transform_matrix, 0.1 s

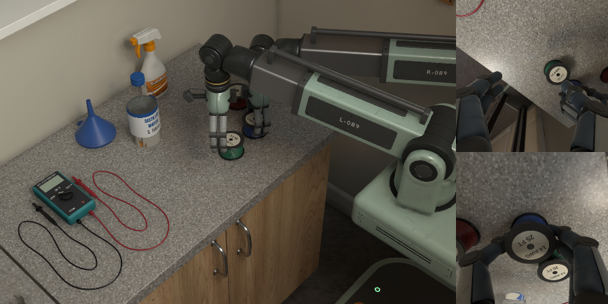R 566 147 42, 3 5 -100, -87 50 0, 54, tips 0 -40 145, 12 30 147, -12 31 147. L 534 311 147, 0 -1 -100, 64 -77 1, 95, tips 0 57 145, 12 -56 146, -12 -56 147. Camera -351 1160 1291, 51 -50 -70, -72 -69 -3
right matrix: -0.499 -0.866 0.031 0.566 -0.864 0.500 0.055 0.147 -0.063 0.001 -0.998 0.042; gripper: 0.054; thumb: 0.000 -0.040 0.145; index: 0.012 0.030 0.147; middle: -0.012 0.031 0.147
left matrix: 0.765 0.643 0.001 0.534 0.643 -0.765 -0.006 0.311 -0.002 0.005 -1.000 0.147; gripper: 0.095; thumb: 0.000 0.057 0.145; index: 0.012 -0.056 0.146; middle: -0.012 -0.056 0.147

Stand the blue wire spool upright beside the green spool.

right matrix: -0.499 -0.866 0.034 0.568 -0.864 0.500 0.059 0.156 -0.068 0.000 -0.998 0.026; gripper: 0.039; thumb: 0.000 -0.029 0.144; index: 0.012 0.020 0.144; middle: -0.012 0.019 0.144
left matrix: 0.766 0.643 -0.003 0.519 0.643 -0.766 -0.003 0.342 -0.004 0.000 -1.000 0.173; gripper: 0.096; thumb: 0.000 0.057 0.146; index: 0.012 -0.056 0.147
